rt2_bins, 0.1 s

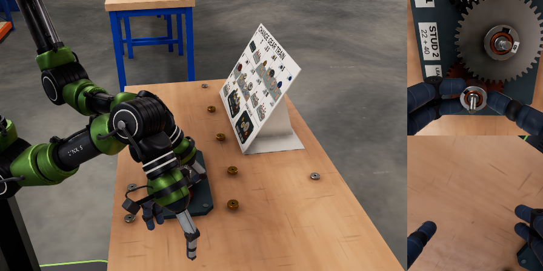R 453 -398 130, 0 0 -100, -59 81 -1, 92, tips 0 -55 146, 12 54 147, -12 54 147. L 472 -160 45, -3 4 -100, 100 -8 -3, 21, tips 0 19 129, 12 -18 130, -12 -18 130. Base. Camera 469 -949 698, 7 84 -53, 99 -10 -2

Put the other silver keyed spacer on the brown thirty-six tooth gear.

0 128 128 128 128 128 128 69 128 128 128 128 128 128 128 128 128 128 128 128 128 128 128 207 128 129 128 128 127 128 128 127 128 128 128 128
